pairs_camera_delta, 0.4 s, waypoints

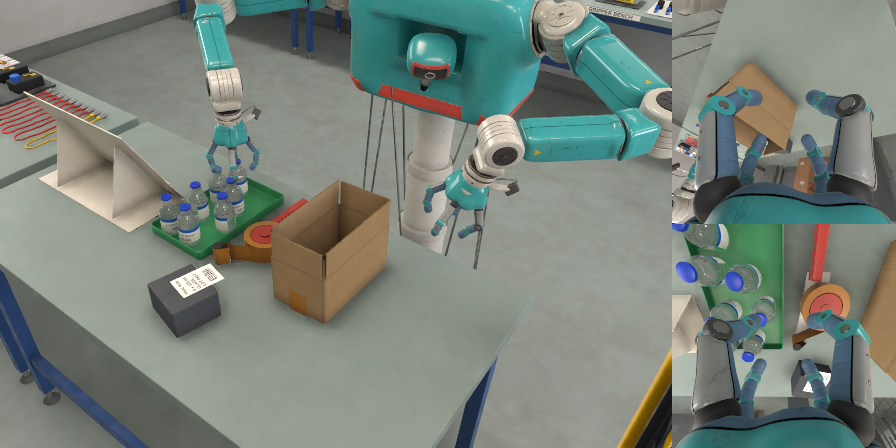R -244 -138 1416, 0 78 63, 14 63 -77, 67, tips 0 -40 123, 40 0 123, 0 41 123, -40 0 123. L 214 -7 1142, -29 61 74, 76 61 -21, 66, tips 0 40 123, 39 0 123, 0 -39 123, -39 0 123. Base. Camera 969, 1 -79 -61

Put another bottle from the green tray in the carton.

R: position x=-44 y=+17 z=+37 rotation rx=-1.0 ry=-0.2 rz=+0.2 grip=-1 thumb thumb_x=+0 thumb_y=+0 thumb_z=+0 index index_x=+0 index_y=+0 index_z=+0 middle middle_x=+0 middle_y=-1 middle_z=+0 ring ring_x=+1 ring_y=+0 ring_z=+0 | L: position x=+0 y=+0 z=-1 rotation rx=-0.1 ry=+0.0 rz=+0.0 grip=+1 thumb thumb_x=+0 thumb_y=+0 thumb_z=+0 index index_x=+1 index_y=+0 index_z=+0 middle middle_x=+0 middle_y=+0 middle_z=+0 ring ring_x=+0 ring_y=+0 ring_z=+0 | base forward=+0 left=+0 turn_left=+0.0
